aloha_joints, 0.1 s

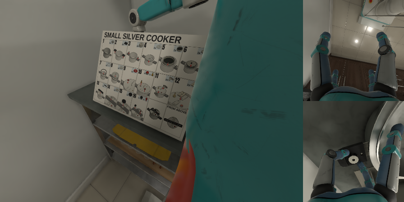R joints 58 70 -70 52 96 -75 -123, 497 -597 94, 0 -1 -100, -43 90 -1, 32, tips 0 -23 123, 95 0 110, 0 23 123, -96 0 108. L joints 63 82 -69 140 -95 80 -48, 300 298 167, 0 0 -100, -50 -87 0, 126, tips 0 73 123, 73 0 123, 0 -73 123, -73 0 123. Torso joints 506. Base. Head -60 38. Camera 119 -75 292, 39 -68 -62, -87 -50 0
[1.105, 1.439, -1.201, 2.442, -1.656, 1.391, -0.837, 1.00, 0.000, 0.073, 0.123, 0.073, 0.000, 0.123, 0.000, -0.073, 0.123, -0.073, 0.000, 0.123, 1.018, 1.217, -1.229, 0.899, 1.684, -1.300, -2.148, 0.25, 0.000, -0.023, 0.123, 0.095, 0.000, 0.110, 0.000, 0.023, 0.123, -0.096, 0.000, 0.108, 0.506, 0.000, 0.000, 0.000, -1.046, 0.662]

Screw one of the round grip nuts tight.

[1.105, 1.439, -1.201, 2.442, -1.656, 1.391, -0.837, 1.00, 0.000, 0.073, 0.123, 0.073, 0.000, 0.123, 0.000, -0.073, 0.123, -0.073, 0.000, 0.123, 1.018, 1.217, -1.229, 0.899, 1.683, -1.300, -2.144, 0.19, 0.000, -0.019, 0.123, 0.097, 0.000, 0.108, 0.000, 0.018, 0.123, -0.096, 0.000, 0.109, 0.506, 0.000, 0.000, 0.000, -1.044, 0.663]
